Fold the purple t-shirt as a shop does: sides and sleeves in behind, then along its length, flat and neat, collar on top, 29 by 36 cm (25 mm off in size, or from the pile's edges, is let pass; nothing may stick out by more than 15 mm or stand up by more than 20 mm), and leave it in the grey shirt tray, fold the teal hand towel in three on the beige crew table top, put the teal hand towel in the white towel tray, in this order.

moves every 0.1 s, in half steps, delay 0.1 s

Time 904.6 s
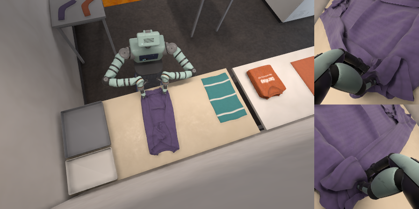C570 R479851402496599514529515406000t515537603i518550606m502548605e399803416 L530851414499599515491485598000t516463602i519449606m504452605e599820452

R500498506496498498500 L499498511494500500500t498496498i499509497m499502499
L498498510496500498500t497509502i499500499m499497500
R498498504497498500500 L497498508t497509502
R498498504497496500500 L497498508497500500500t497514502i499495500m500493500
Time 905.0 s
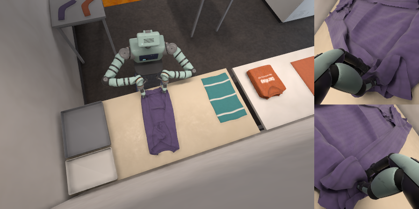C570 R479851403496599512530513406000t515537603i518550606m502548605e399803416 L530851416499599511491489599004t514467603i518450605m503450605e599820452

R498498504497496500500 L499498508496500501500t499507501i500497501m500497501
R500498503497498500500 L499496508496500501500t500507500i500494500m500494500
R501496504497498500500 L498496507496500498500t500501500i500498500m500499500
R501496504497498500500 L498498507496500498500t500506500i500494500m500494500
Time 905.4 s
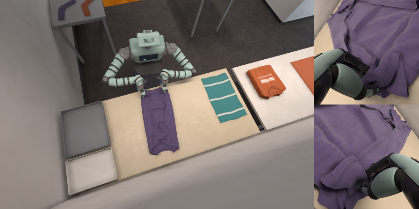C570 R479852403496599510533511406000t515537603i518550606m502548605e398804417 L530851417499600508491491599020t513477605i518445605m503445605e600820453

R500498503497498497500 L498498507497500500500t500502500i500498500m500498500
R500498503497498497500 L500496506497500500500t500506500i500493500m500493500
R500496503497498500500 L500496506494500500500t500501500i500499500m500499500
R500496503497496500500 Lt500506500i500494500m500494500
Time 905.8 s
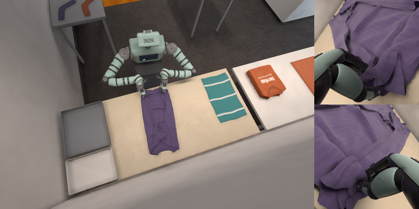C570 R479852403498600508534508406000t515537603i518550606m502548605e397804417 L530851418500600506491494599029t512481605i518440605m503439605e600821453

L500496503497502500500t500502500i500499500m500499500
L503492503497506500500t500506500i500494500m500494500
R500498503 L503488503497508500500t500502500i500499500m500499500
L503480503497510500500t500504500i500496500m500496500
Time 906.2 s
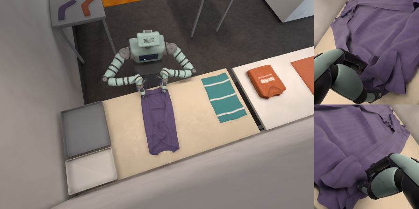C570 R479851403498600507536507407000t515537603i518550606m502548605e397804417 L530850418500600503495497600038t512486605i518435605m503435605e601821454

L505472503497512500500t500502500i500499500m500499500
L507466502497512500500i500498500m500498500
L507460502497510500500t501502500i500498500
L507458502497510500500m500499500
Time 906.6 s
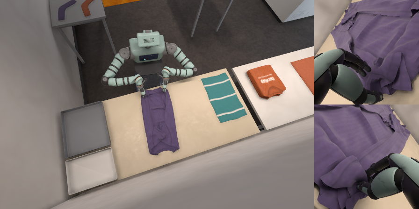C570 R479852403498600507536507407000t515537603i518550606m502548605e397804417 L532844418500600501503499600042t512488605i518433605m503433605e604817456

L507460502498510501500i500499500
L504474502500506500500
hold
hold
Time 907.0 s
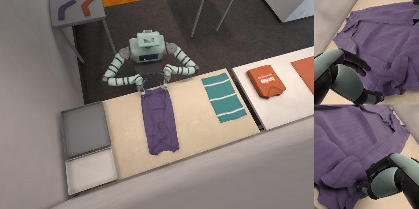C570 R479852403498600507536508407000t515537603i518550606m502548605e397804417 L533838418500600500508500600044t513489605i518432605m503433605e605813456

hold
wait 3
L502496490500512500500
L509494477500522500500e503534519
L511494472498524501500
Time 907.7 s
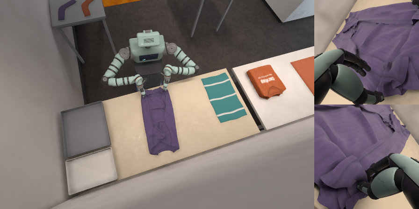C570 R479852403498600507536507407000t515537603i518550606m502548605e397804417 L534838415500600500517499599044t513489605i518432605m503433605e606817458

L509496471498526501500
L508496472500526500500
L508496472499524498500
L508496472499524498500
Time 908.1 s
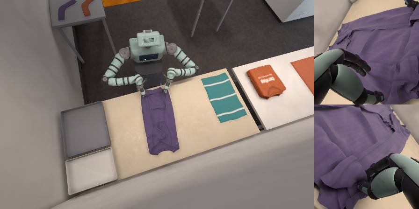C570 R479852403498600507536507407000t515537603i518550606m502548605e397804417 L535838409500600500533500594044t513489605i518432605m503433605e606821461

L508496472500526500500
L508496472498526501500
L508498472498524501500
L506498474500526500500
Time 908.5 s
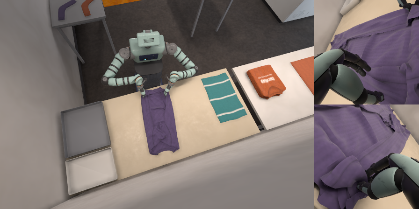C570 R479852403498600507536507407000t515537603i518550606m502548605e397804417 L537838402500600500551500586044t513489605i518432605m503433605e605824461

L506498474499528498500
L507500471497528500500
L505502472498528501500e480516486
L505504472500528500500e477514483
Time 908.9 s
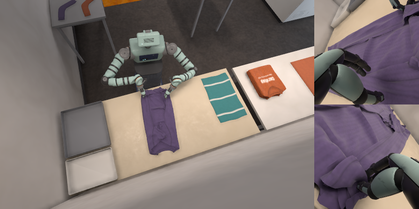C570 R479852403498600507536507407000t515537603i518550606m502548605e397804417 L539838396500600500569500573044t513489605i518432605m503433605e602826458

L505504472499528498500e477508480
L505504472499528498500e477504480
L505506472500528500500
L505506472500528500500
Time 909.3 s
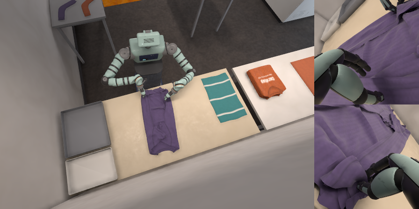C570 R479851403498600507536507407000t515537603i518550606m502548605e397804417 L541840388500600500585500553044t513489605i518432605m503433605e597826454

L505506475499526498500
L501504486497516500500
hold
L500496503500500500500
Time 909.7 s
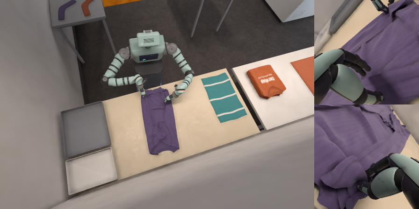C570 R479852403498600507536508407000t515537603i518550606m502548605e397804417 L541842384500600500591501542044t513489605i518432605m503433605e594826451

hold
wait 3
L501498502
hold
hold
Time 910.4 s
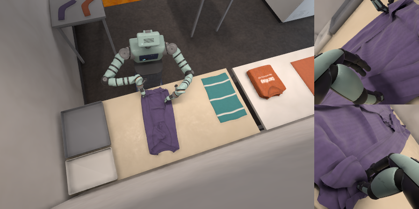C570 R479852403498600507536507407000t515537603i518550606m502548605e397804417 L541842384500600500591500542044t513489605i518432605m503433605e594826451

hold
L492504499500506500500t500501500i500499500m500499500
L482510497500512500500t500502500i500498500m500497500
L479510500500514500500
L482510500500516500500t500502500i500498500
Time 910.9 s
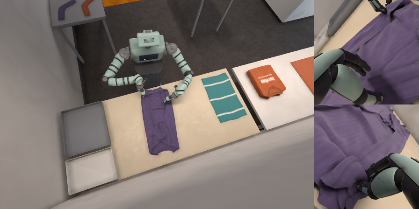C570 R479852403498600507536507407000t515537603i518550606m502548605e397804417 L539844383500600500593500537046t513490605i518431605m503431605e592827449

L484512500499516498500t500502500i500498500m500499500
L490512501499512498500m500499500
L494512502500508500500
L495514504
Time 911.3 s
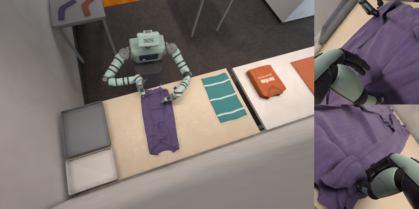C570 R479852403498600507536507407000t515537603i518550606m502548605e397804417 L536847383500600500596500527050t513492605i518429605m503430605e589828448

L497516503
L497516503
L497514503
L497512503
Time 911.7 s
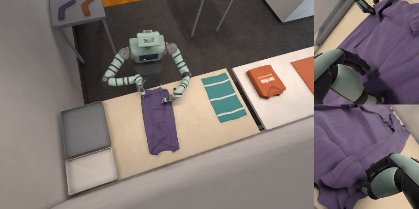C570 R479852403498600507536507407000t515537603i518550606m502548605e397804417 L535851383500600500597500526050t513492605i518429605m503429605e588830449

L498508504
L500504503
hold
L500498503
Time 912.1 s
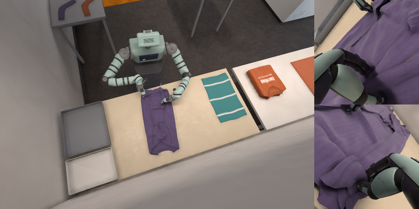C570 R479852403498600507536507407000t515537603i518550606m502548605e397804417 L535853383500600500597500526050t513492605i518429605m503429605e588831449

Lt500498500i500503500m500502500
Lt500493500i500504500
L498496501t501485498i499509499m500505499
Lt501479496i499513498m500508498
Lt500504500i500498500m501500500
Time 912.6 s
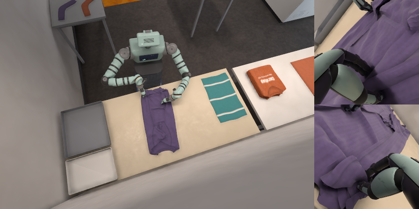C570 R479852403498600507536507407000t515537603i518550606m502548605e397804417 L535853383500600500597500526035t513483604i517436605m503433605e588831449

Lt499508501i501496501m500500501
hold
Lt500501500i500501500m500502500
L497498503t500496500i500503500m500501500
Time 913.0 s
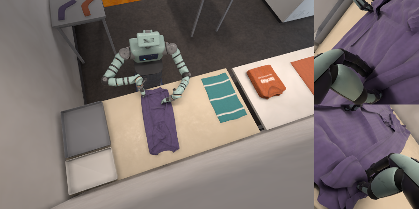C570 R479852403498600507536507407000t515537603i518550606m502548605e397804417 L535853383500600500597500526039t513486604i518434605m503434605e588831449

Lt501490499i500506499m500502499
Lt500497500i500503500m500504500
L498496501t500494499i500504499
Lt501488497i499508498m500505499
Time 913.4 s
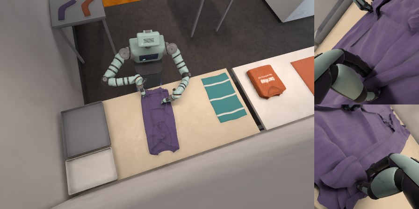C570 R479852403498600507536507407000t515537603i518550606m502548605e397804417 L534854383500600500597500526029t513480604i518439605m503437605e588832449

Lt500502500i500500501m500501500
Lt500499500i500501500m500502500
Lt500494499i500505499m500504500
L497496503t501483496i500512497m500507499
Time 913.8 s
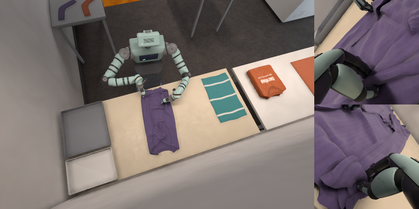C570 R479852403498600507536507407000t515537603i518550606m502548605e397804417 L534854383500600500597500526020t513475603i518444604m503441605e587831449

hold
Lt500494498i500504499
Lt500500501i500501501m500502500
Lt500503501i500499501m500500501
Lt499510503i500496502
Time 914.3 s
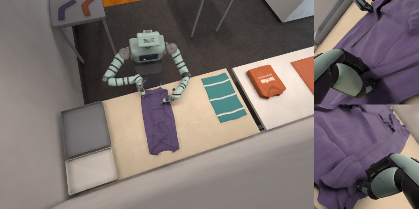C570 R479852403498600507536507407000t515537603i518550606m502548605e397804417 L534853383500600500597500526004t514465602i518451604m503447604e587831449

L498498501t499502501i500499500m500501500
Lt500494499i500504499m500503499
Lt502485495i499509497m500505498
Lt502485494i499509497m500505498
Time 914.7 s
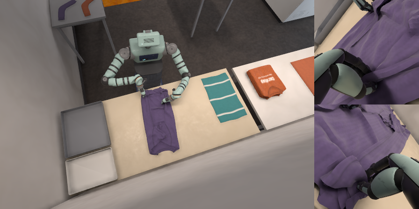C570 R479852403498600507536507407000t515537603i518550606m502548605e397804417 L534854383500600500597500526002t513465602i517452604m503449604e587832449

Li500508497m500504499
L498496501
Lt502488495i500509497
Lm500503499
hold
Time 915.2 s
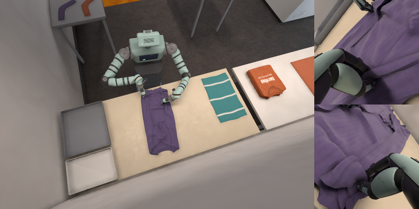C570 R479852403498600507536507407000t515537603i518550606m502548605e397804417 L533854383500600500597500526000t513464602i518451604m503452603e587831448

Lt501487495i499510497
hold
hold
Lt501486494i499511496m500504499
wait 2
Li500512496
Lt502485494
L497494503
L494488502i499512495m501504499
L494484502t501484493
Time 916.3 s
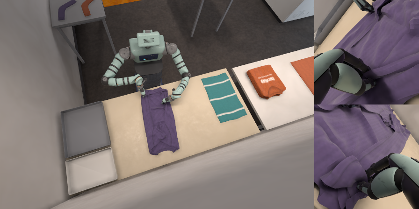C570 R479852403498600507536507407000t515537603i518550606m502548605e397804417 L533853383500600500597500526000t514464603i519452605m503453604e587831448

L496484501
L496486501i498513495m500504498
L494486502
L494484502
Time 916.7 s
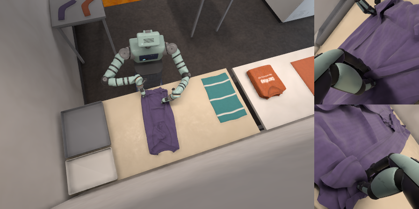C570 R479852403498600507536507407000t515537603i518550606m502548605e397804417 L532850383500600500597500526000t513464603i517452605m503454604e587829447

L494484502
L493484501
L494486500
L497490503
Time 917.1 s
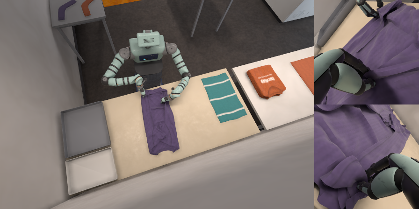C570 R479852403498600507536507407000t515537603i518550606m502548605e397804417 L530847382500600500597500526000t513464603i517452605m503454604e586828446

hold
hold
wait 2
L489488499497500508500
L477482498496500517500
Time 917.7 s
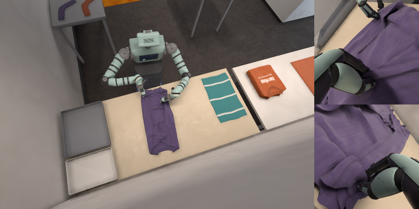C570 R479852403498600507536507407000t515537603i518550606m502548605e397804417 L529846382497600499596503526000t513464603i517452605m503454604e586828446

L474484501496500520500e483524502
L477488501493500519500
L479490500493500519500
L482490500496500520500
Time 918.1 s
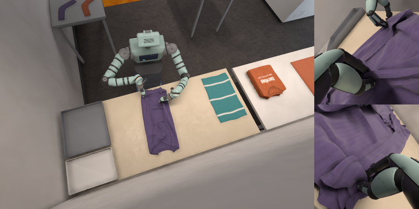C570 R479852403498600507536508407000t515537603i518550606m502548605e397804417 L523844381483598495595518526000t513464603i517452605m503454604e583833447

L486492502496500520500
L489494502496500520500
L491496502496500520500
L494498502494500518500
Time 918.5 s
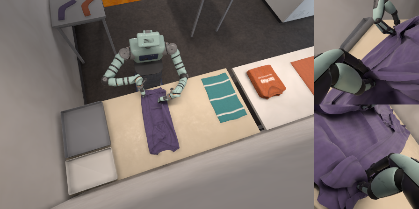C570 R479852403498600507536507407000t515537603i518550606m502548605e397804417 L521843381470595492592531525000t513464603i517452605m503454604e582838449

L496502501495500512500
L497504503
L497506503500500503500
L498510501500500503500
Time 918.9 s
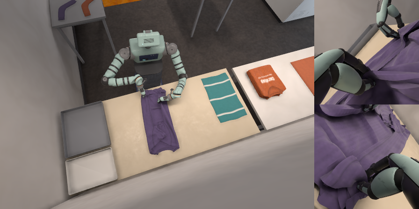C570 R479852403498600507536507407000t515537603i518550606m502548605e397804417 L519844381463592490589539524000t513464603i517451605m503454604e581841451

L500512503500500503500
L500512503
L501514504
R503496503 L503496503500500500500
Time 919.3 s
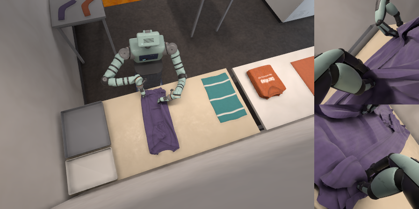C570 R479852403498600507536507407000t515537603i518550606m502548605e397804417 L519846381462592489589540524000t513464603i517451605m503454604e580842452

hold
hold
hold
hold
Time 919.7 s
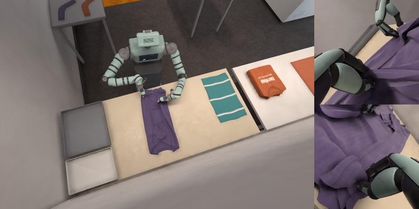C570 R479851404498600507536507407000t515537603i518550606m502548605e397805417 L519845381462592489589540524000t513464603i517451605m503454604e580842452

hold
Le510488497
Le519482497
Le519482497
hold
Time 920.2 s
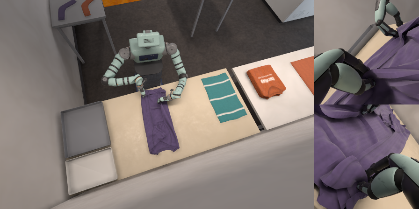C570 R479851403498600507536508407000t515537603i518550606m502548605e397804417 L520846381462592490589540524000t513464603i517451605m503454604e584839451

hold
hold
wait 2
L500496503
Le522474495
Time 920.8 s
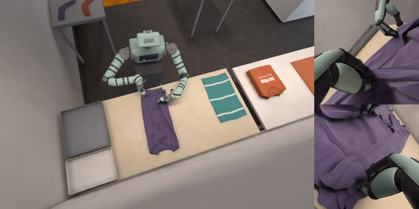C570 R479851403498600507536507407000t515537603i518550606m502548605e397804417 L519845381462592489589540524000t513464603i517451605m503454604e584839451

Le544446494
Le546436492
Le539434490
Le531434490
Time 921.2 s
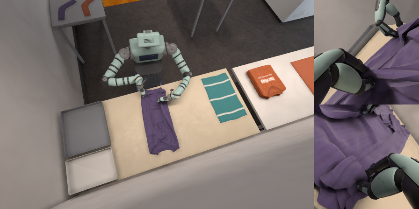C570 R479851403498600507536508407000t515537603i518550606m502548605e397804417 L519845381462592489589540524000t513464603i517451605m503454604e594826450

Le522434489
Le515436490
Le508450491
hold
